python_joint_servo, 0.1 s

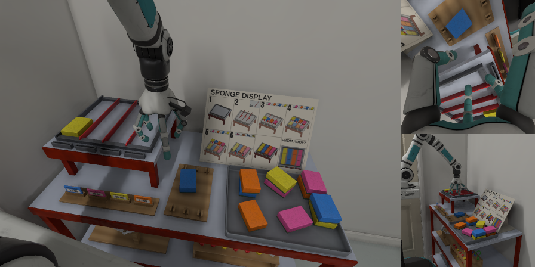R joints -9 20 117 1 43 -97, 515 77 224, 0 1 -100, -27 96 1, 78, tips 0 -47 147, 112 -36 129, 28 38 146, -28 38 146, -112 -37 129. Torso joints 759. Base. Camera 99 -156 596, 76 20 -62, 29 -96 5
arm.servo_j([-0.160, 0.343, 2.047, 0.014, 0.750, -1.699])
arm.gripper.move(0.078)
arm.move_thumb(0.000, -0.047, 0.147)
arm.move_index(0.112, -0.036, 0.129)
arm.move_middle(0.028, 0.038, 0.146)
arm.move_ring(-0.028, 0.038, 0.146)
arm.move_little(-0.112, -0.037, 0.129)
torso.move(0.759)
base.move(0.000, 0.000, 0.000)

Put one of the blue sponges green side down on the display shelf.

arm.servo_j([-0.063, 0.348, 2.056, 0.007, 0.740, -1.808])
arm.move_thumb(0.000, -0.046, 0.147)
arm.move_index(0.113, -0.036, 0.129)
arm.move_ring(-0.027, 0.037, 0.146)
